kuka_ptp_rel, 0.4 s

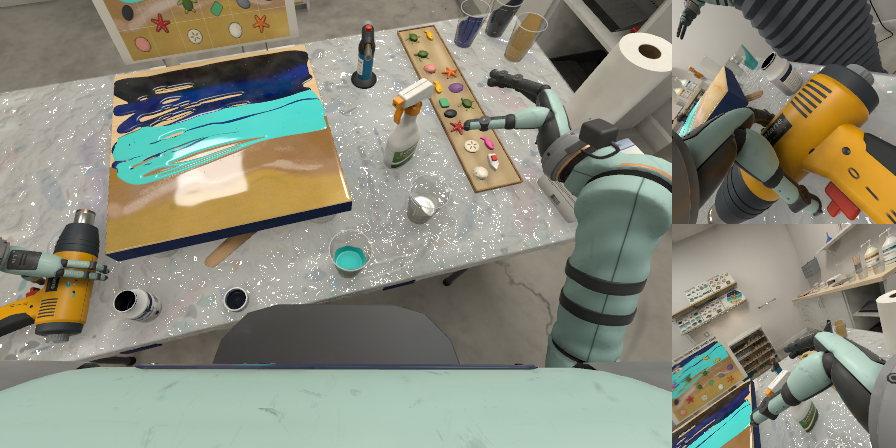R joints -1 12 10 140 58 -71 86, 419 -200 331, 48 83 -26, 86 -50 0, 81, tips 13 -10 103, 18 89 104, 3 89 105. L joints 0 36 34 71 116 -138 -64, 252 520 31, 0 0 -100, -11 99 0, 81, tips 13 20 98, 18 -98 99, 3 -99 100. Torso joints 314. Base. Head 0 62. Camera 84 1 661, 42 0 -91, 0 -100 0

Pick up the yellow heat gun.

R: PTP_REL {A1 0.08, A2 0.05, A3 0.03, A4 0.09, A5 0.03, A6 -0.13, A7 0.17}
L: PTP_REL {A1 0.96, A2 -1.32, A3 1.75, A4 -1.42, A5 -1.84, A6 -0.88, A7 -0.94}
